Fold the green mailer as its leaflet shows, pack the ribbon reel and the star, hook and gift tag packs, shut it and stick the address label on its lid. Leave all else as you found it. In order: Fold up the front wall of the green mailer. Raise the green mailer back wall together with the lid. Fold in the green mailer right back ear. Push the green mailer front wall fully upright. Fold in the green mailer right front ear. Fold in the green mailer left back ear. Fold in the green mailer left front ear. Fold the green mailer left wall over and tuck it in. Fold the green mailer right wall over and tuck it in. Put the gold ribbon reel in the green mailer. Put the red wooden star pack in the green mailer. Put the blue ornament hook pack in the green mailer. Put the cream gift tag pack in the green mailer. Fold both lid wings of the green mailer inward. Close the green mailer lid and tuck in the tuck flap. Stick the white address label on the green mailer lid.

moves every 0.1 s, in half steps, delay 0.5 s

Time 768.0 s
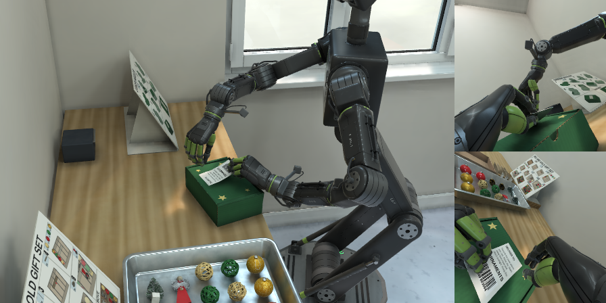C530 R489711604495600492442491419006t515536625i521557625m504558625r487558622l472560610e539673695 L513714599425542550546588495000t516461625i523450624m505451622r490457556l478458551e596676522

R505498497
R506498495e496488496
R507500492
R507498492
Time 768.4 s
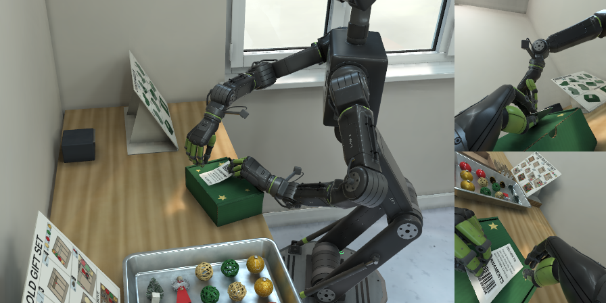C530 R489711603496600495441493419006t514536625i521557625m504558625r487558622l472560610e539672694 L513715599425542550546588495000t516461625i523450624m505451622r490457556l478458551e597676522

R509498491e498490492
R507498492
R507498492
R508500494e498492492
